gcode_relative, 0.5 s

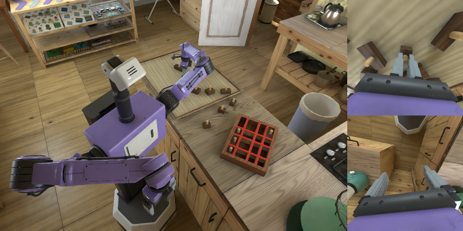R 392 -160 336, 0 0 -100, 0 100 0, 94. L -172 714 61, 0 0 -100, -36 93 0, 16. Base. Camera 600 -337 1067, -42 50 -75, 77 64 0

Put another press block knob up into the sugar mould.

T2 G91 G1 X0.1 Y-0.7 Z25.6 A0.0 B0.0 C0.0 S8.9
